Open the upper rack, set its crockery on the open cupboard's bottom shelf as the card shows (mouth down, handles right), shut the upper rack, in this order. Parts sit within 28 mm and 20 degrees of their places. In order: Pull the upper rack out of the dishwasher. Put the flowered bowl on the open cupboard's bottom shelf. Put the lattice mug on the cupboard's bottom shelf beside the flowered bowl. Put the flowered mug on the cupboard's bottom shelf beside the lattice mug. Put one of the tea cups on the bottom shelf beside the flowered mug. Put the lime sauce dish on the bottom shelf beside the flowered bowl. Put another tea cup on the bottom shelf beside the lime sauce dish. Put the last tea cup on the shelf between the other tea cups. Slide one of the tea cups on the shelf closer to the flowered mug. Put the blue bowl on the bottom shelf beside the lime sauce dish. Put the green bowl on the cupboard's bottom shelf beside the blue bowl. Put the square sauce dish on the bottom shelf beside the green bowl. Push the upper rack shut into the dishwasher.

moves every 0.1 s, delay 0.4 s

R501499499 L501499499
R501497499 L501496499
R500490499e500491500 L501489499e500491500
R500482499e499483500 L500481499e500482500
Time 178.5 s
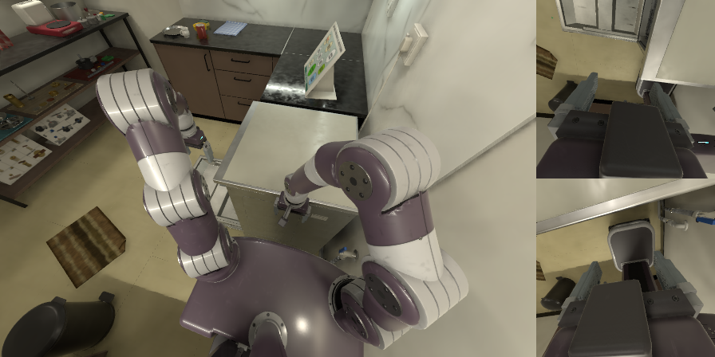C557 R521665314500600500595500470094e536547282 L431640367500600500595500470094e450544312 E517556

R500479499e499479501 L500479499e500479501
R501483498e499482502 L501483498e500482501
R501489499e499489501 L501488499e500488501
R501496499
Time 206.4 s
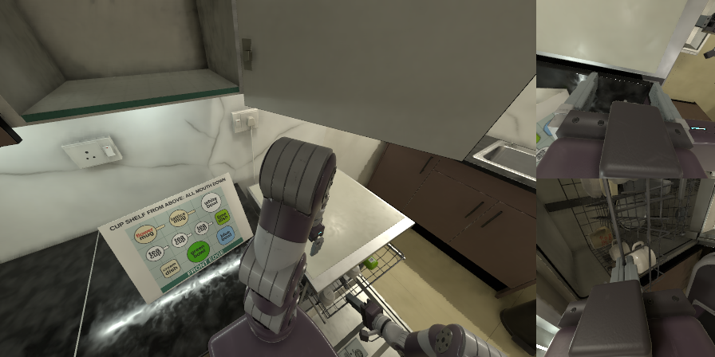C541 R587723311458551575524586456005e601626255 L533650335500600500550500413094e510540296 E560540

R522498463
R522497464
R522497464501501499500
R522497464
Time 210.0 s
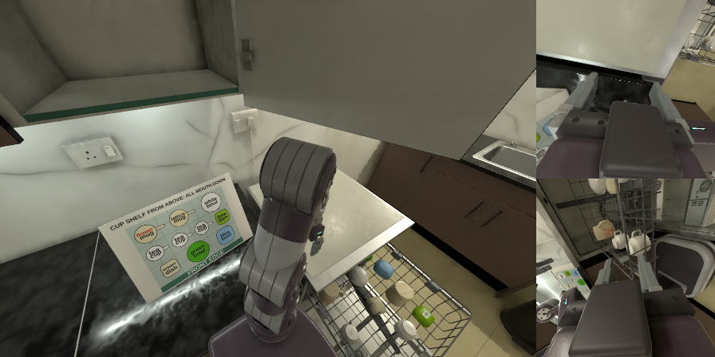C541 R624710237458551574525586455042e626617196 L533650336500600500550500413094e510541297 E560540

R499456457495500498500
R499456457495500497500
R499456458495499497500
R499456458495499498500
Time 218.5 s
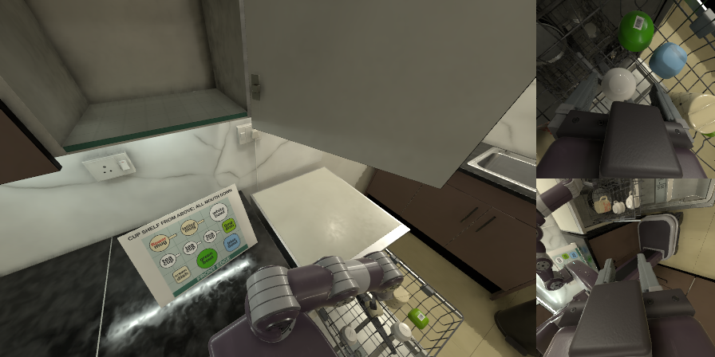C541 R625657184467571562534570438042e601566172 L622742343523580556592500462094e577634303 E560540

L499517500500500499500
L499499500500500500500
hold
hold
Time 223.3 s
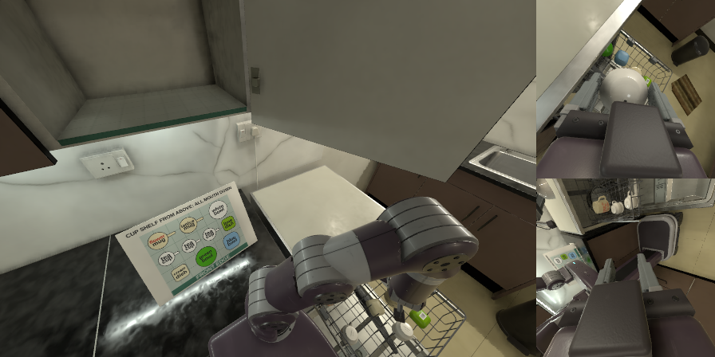C541 R625657185467571562534571438042e601566172 L611662315553572545578481440085e556560286 E560540

L470469541501501495500
L468471544503499496500
L465473545505498496500e469493500
L462475545506498497500e471494499
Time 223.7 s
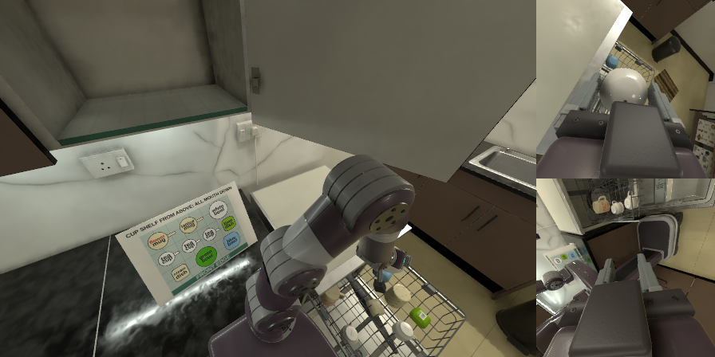C541 R625657185467571562534570438042e601566172 L601644325566567534567467434085e533546293 E560540

L459477543506497498500e476494497
L455478541506496499500e479495495
L452479537506496500500e481497492
L449480533506496501500e483498490
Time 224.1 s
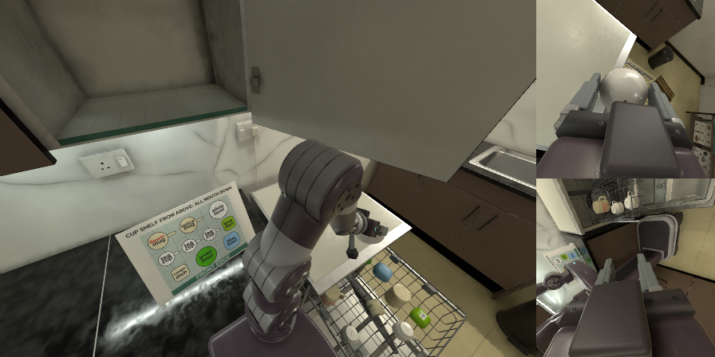C541 R625657184467571562534570438042e601566172 L587632343570561537565466432085e517541295 E560540

L446482528505496502500
L443483523504496502500
L441485517502496503500
L439488511501495505500
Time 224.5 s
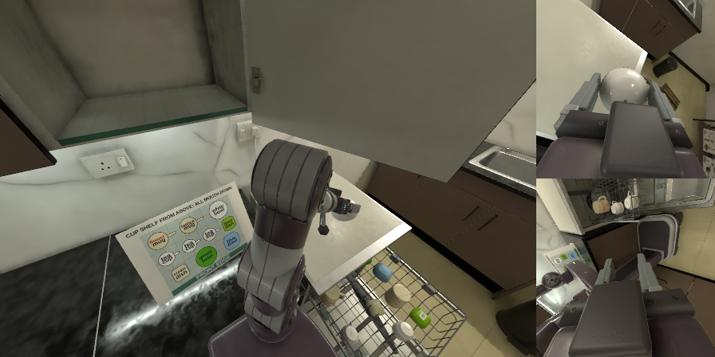C541 R625657184467571562534570438042e601566172 L567623360570556544567471431085e507539293 E560540

L439489504500494506500
L439490497498494507500
L439490492496494508500
L440490488496493509500
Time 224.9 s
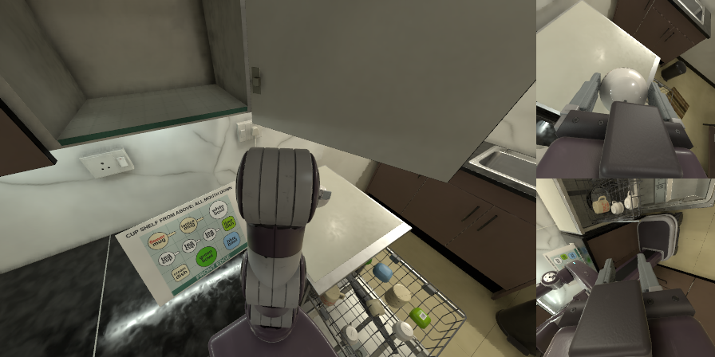C541 R625657184467571562534570438042e602566172 L542616368565557550571477434085e502538288 E560540

L441489484496491510500
L442487480495490511500
L444485477495490511500
L448484476495489511500
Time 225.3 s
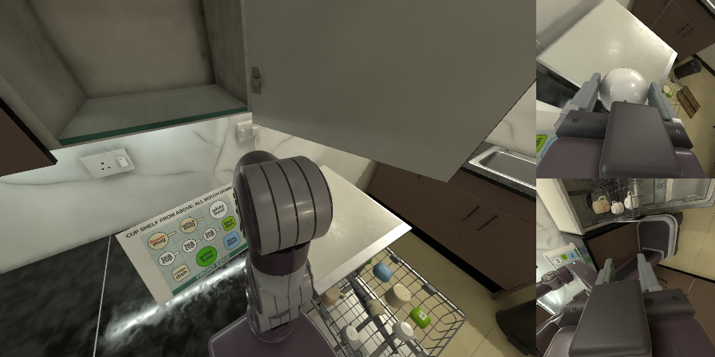C541 R625657185467571562534570438042e602566172 L515612365554565553579483441085e503537281 E560540

L457484478496490510500
L468487483497492509500
L481492491498495506500
hold
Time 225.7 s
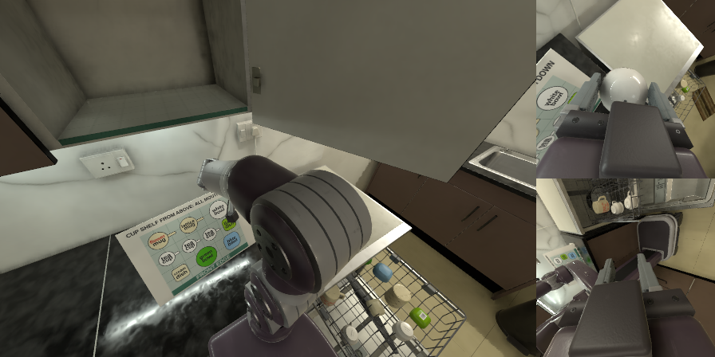C541 R625657185467571562534570438042e602566172 L491606355536575556588492454085e509538274 E560540

hold
hold
hold
hold
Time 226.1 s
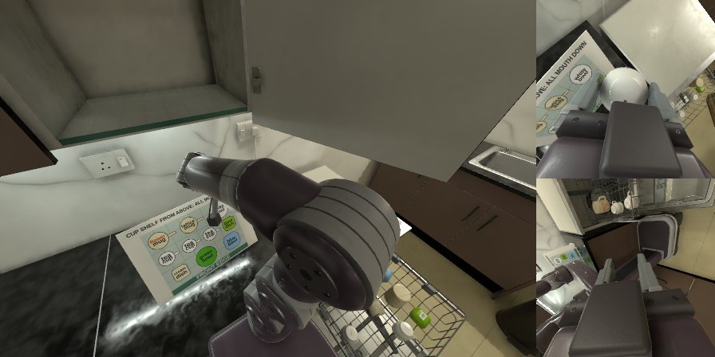C541 R625657185467571562534570438042e602566172 L479601349522580556593500463085e515539272 E560540

hold
L499500502
hold
hold
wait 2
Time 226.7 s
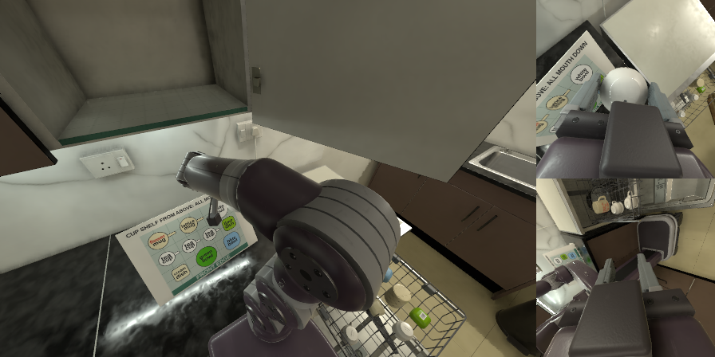C541 R625657185467571562534570438042e602566172 L479601349522580556593500463085e515539271 E560540

R500497500 L500497500
R500493500e500494500 L499493500e500493500
R499489501e500488500 L499489501e499487501
R499485501e501484500 L499486501e499483501
R500481500e500482500 L499482500e500481500
R500477500e499479500 L499478500e501479500
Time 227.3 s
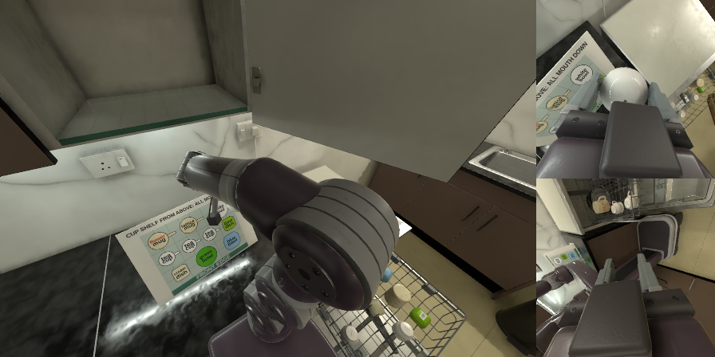C541 R625656184467571562534570438042e602566172 L479601349522580556593500463085e515539271 E560540

R499474500e498476501 L500475501e501479499
R499474501e498476501 L500474501e501480499
R500477501e500478500 L499477500e500480500
R500480500e500480500 L499480500e500480501
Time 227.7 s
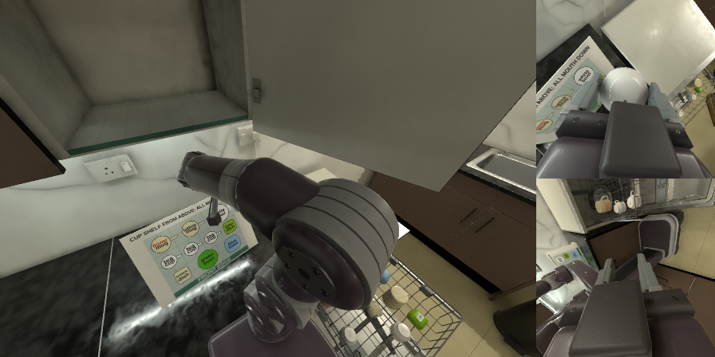C541 R625657185467571562534570438042e602567172 L479601349522580556593500463085e515539271 E560540

R499480500e500481500 L500480501e500480500
R499478501e500480500 L499479501e500480500
R500479501e500480500 L499480501e500480500
R500480501e500481500 L499480501e500480500
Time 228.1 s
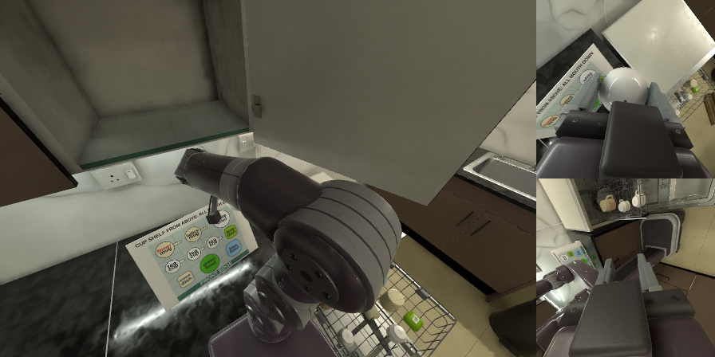C541 R625655185467571562534570438042e601566172 L479600349522580556593500463085e515539271 E560540

R499480500e500480500 L500480500e500480500
R499479500e500479500 L499479500e500480500
R500480500e500480500 L499480501e500480500
R500479501e500480500 L499480501e500480500
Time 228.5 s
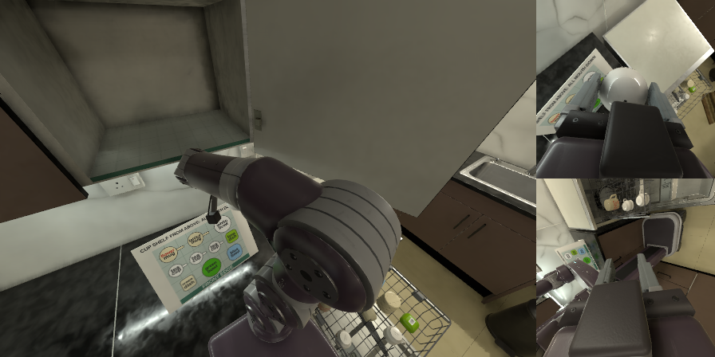C541 R625655185467571562534570438042e601566173 L479600349522580556593500463085e515539271 E560540

R499479501e500480500 L500480501e500480500
R499481501e500481500 L499481501e500480500
R499480500e500480500 L499480500e500480500
R500479500e500480500 L499479500e500480500
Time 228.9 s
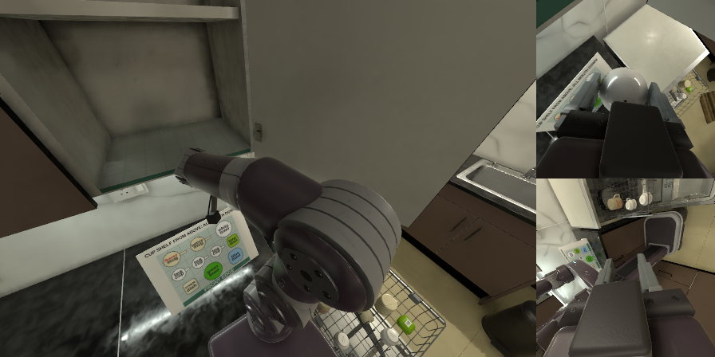C541 R625655184467571562534570438042e601566172 L479600349522580556593500463085e515539271 E560540

R500478501e500479500 L499479501e500480500
R499479501e500480500 L500480501e500480500
R499481501e500481500 L500481501e500480500
R499480500e500480500 L499480501e500480500
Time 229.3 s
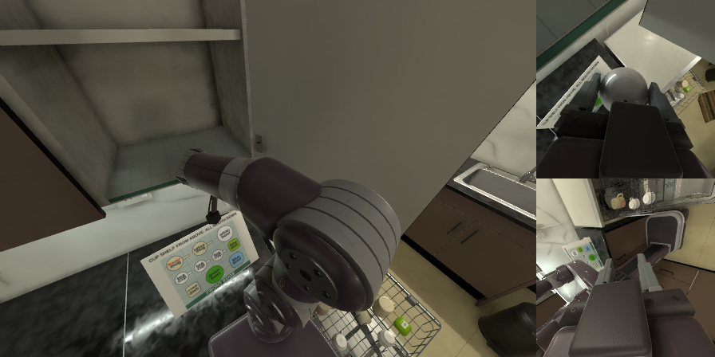C541 R625655184467571562534570438042e601566172 L479600349522580556593500463085e515539271 E560540

R500480500e500480500 L499480500e500480500
R500479501e500480500 L499480500e500479500
R499478501e500479500 L499479501e500479500
R499479501e500479500 L499480501e500479500
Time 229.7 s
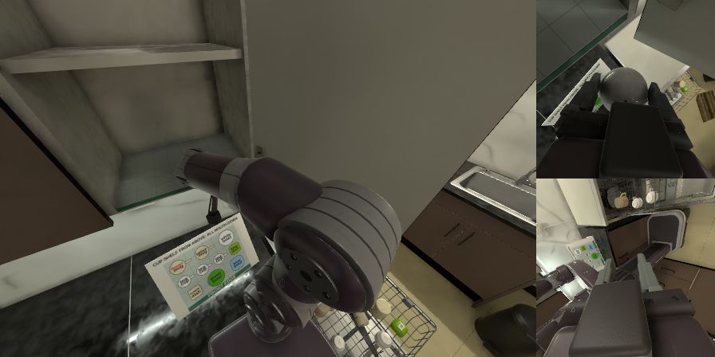C541 R625655185467571562534570438042e601566172 L479600349522580556593500463085e515539271 E560540

R499483500e502482499 L499483501e499479501
R500487500e502485499 L499487501e499482501
R500492501e501491499 L500492500e500489500
R499495501 L500496500
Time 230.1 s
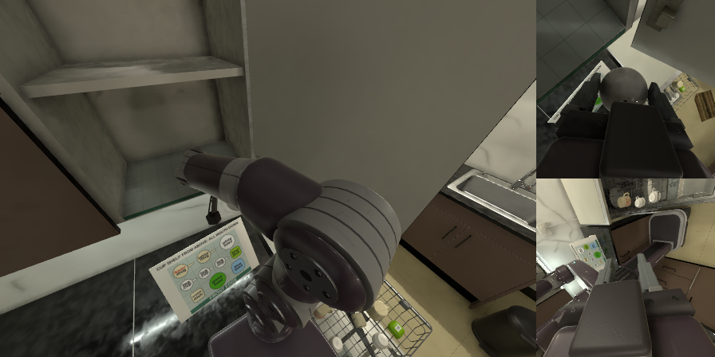C541 R625655185467571562534570438042e601566173 L479600349522580556593500463085e515539271 E560540

hold
hold
hold
L503497506500493500500
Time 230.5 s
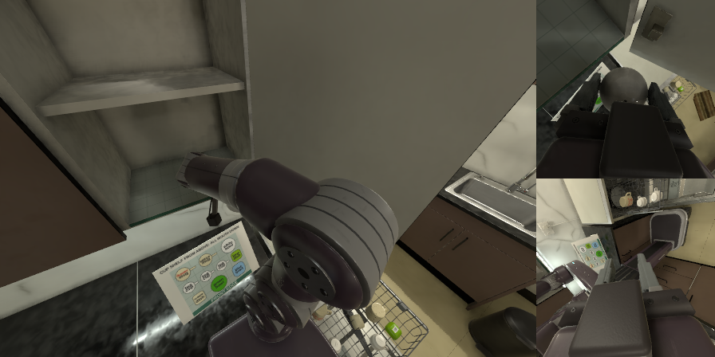C541 R625657185467571562534570438042e602567172 L479602349522580556593500463085e514539272 E560540

L507495511500486500500
L505495517500485500500
L500495524500486500500
L492496532500491500500
